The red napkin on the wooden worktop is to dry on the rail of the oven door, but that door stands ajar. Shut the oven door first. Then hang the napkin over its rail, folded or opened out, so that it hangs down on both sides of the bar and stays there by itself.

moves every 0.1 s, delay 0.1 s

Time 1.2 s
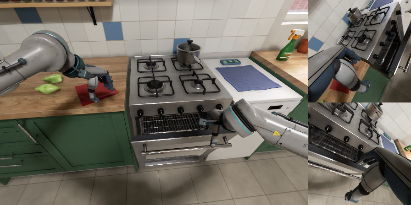C541 R555612340500600500517500599093t515490622i521603619m504605623r487605619l472602598e617566259 L453578358501600500457501410067t515490622i521409622m504409623r488406620l472407603e384554275

R514552518501491500500 Li500499500
R513551512501491501500
R511549500501491501500
R508547485501492500500
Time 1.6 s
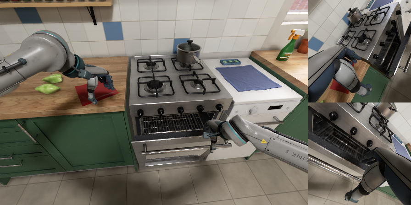C541 R560634347500600500503500600093t515490622i521603619m504605623r487605619l472602598e618573258 L453578358501600500457501410076t515498622i521407622m504407623r488406620l472407603e384554275

R506546475501492500500e506516480
R504545473500493500500e505516481
R503547477500495500500
R501548485
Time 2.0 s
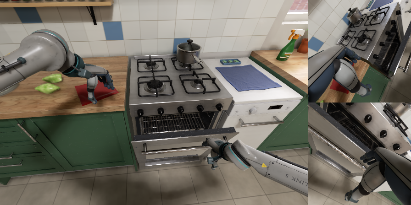C541 R563655337500600500492500600093t515490622i521603619m504605623r487605619l472602598e621580251 L453577358501600501457501410076t515498622i521407622m504407623r488406620l472407603e384554275

R500545494500499500500
R499537503
R498525513 L497502503
R497512523 L493503507500499500500
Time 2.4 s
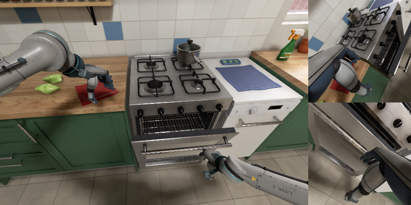C541 R563673335500600500490500600093t515490622i521603619m504605623r487605619l472602598e619585254 L452578359501600501457501410076t515498622i521407622m504407623r488406620l472407603e384554275

R497500528e491505520 L484507515500497500500
R497493530 L475512524500496500500
R497491535m500510498 L469515532500495500500
R497492536m500512498 L467518536500495500500
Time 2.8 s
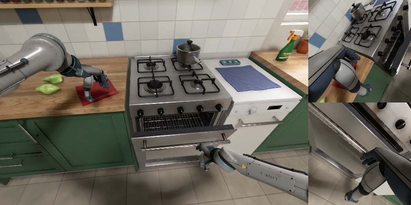C541 R562673348500600501490499600093t515490622i521603619m504597624r488605620l472601599e616587263 L444581367501600501461501408076t515498622i521407622m504407623r488406620l472407603e384555277

R497493534m500513497 L466518536500495500500
R497493531m500512497 L466516534501494500500
R497493529 L466515534501494501500
R497493527m500506498e489501515 L466516533501495501500
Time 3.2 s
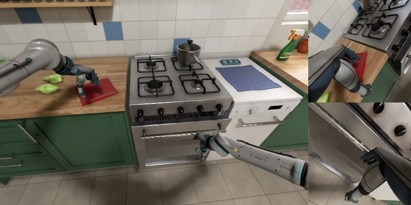C541 R560670360500600500490500600093t515490622i521603619m504608622r488605619l472601598e611586272 L429588382501600501469501405076t515498622i521407622m504407623r488406620l472407603e386555280

R497495524m500497501 L467516533501495500500
R498498519m500495502 L469514531501495500500
R499497515m500494502 L475511525501496500500e509505516
R499498509 L485507516501497501500
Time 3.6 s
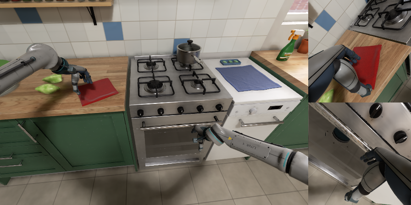C541 R559668370500600500490500600093t515490622i521603619m504607622r488605619l472602598e606586278 L415595396501600501476501403076t515498622i521407622m504407623r488406620l472407603e391555287

R499499505 L492503508
hold
hold
L500500500
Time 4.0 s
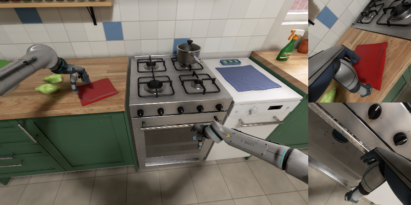C541 R559668372500600500490500600093t515490622i521603619m504605623r488605619l472601598e604586280 L412597399500600502478502402076t515498622i521407622m504407623r488406620l472407603e392556290

hold
R502499497501499501500
R506498493502498501500
R512496486504496501500
R518495479507493501500
